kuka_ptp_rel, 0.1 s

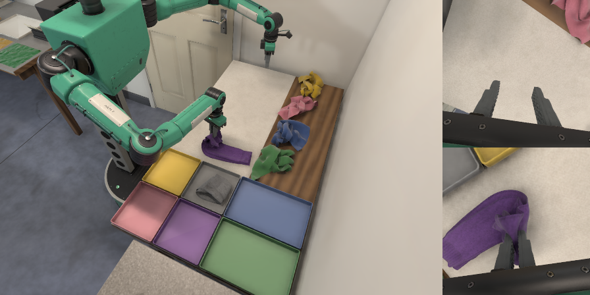R joints 70 13 -92 92 -110 91 9, 522 20 84, -1 -10 -99, -95 31 -2, 8. L joints 83 67 -88 86 88 -85 40, 604 505 203, -1 -1 -100, 34 -94 1, 50. Torso joints 687. Base. Camera 894 -696 1013, -26 56 -79, 91 42 0

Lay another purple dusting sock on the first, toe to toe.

R: PTP_REL {A1 0.07, A2 -0.26, A3 0.64, A4 -2.72, A5 2.38, A6 0.05, A7 -5.02}
R: GRIP(5.5)
